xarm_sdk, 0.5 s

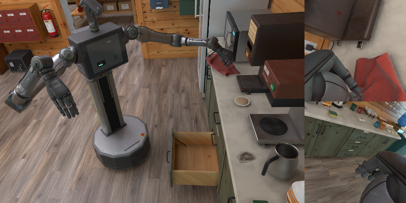R 568 -450 1247, 0 0 -100, 100 0 0, 114, tips 18 -13 147, 25 124 148, 5 125 149, -15 125 145, -33 123 122. L 614 822 946, -11 39 -91, -97 -24 1, 0, tips 18 -50 148, 19 -63 150, 7 -52 87, -12 -48 77, -25 -47 69. Camera 1554 -623 1947, -64 44 -63, 63 77 -10
right.set_servo_cartesian([567.5, -450.1, 1246.9, -179.8, 0.1, 90.0])
right.set_gripper_position(850)
right.move_thumb(17.7, -12.6, 147.0)
right.move_index(25.1, 124.1, 148.4)
right.move_middle(4.7, 124.6, 149.1)
right.move_ring(-14.9, 125.1, 144.7)
right.move_little(-33.4, 122.9, 122.4)
left.set_servo_cartesian([613.6, 822.4, 946.3, 179.4, 24.1, -76.1])
left.set_gripper_position(0)
left.move_thumb(17.6, -50.0, 148.1)
left.move_index(19.5, -63.1, 149.5)
left.move_middle(7.3, -52.1, 86.6)
left.move_ring(-11.8, -48.1, 76.8)
left.move_little(-25.4, -46.7, 69.1)

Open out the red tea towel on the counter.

right.set_servo_cartesian([567.7, -450.0, 1246.8, -179.9, 0.1, 89.9])
left.set_servo_cartesian([612.7, 827.9, 946.9, 179.6, 24.7, -79.6])
left.set_gripper_position(211)
left.move_thumb(18.3, -21.3, 149.0)
left.move_index(18.3, -91.2, 150.6)
left.move_middle(7.3, -52.1, 87.7)
left.move_ring(-11.8, -48.0, 75.5)
left.move_little(-24.8, -47.0, 68.2)
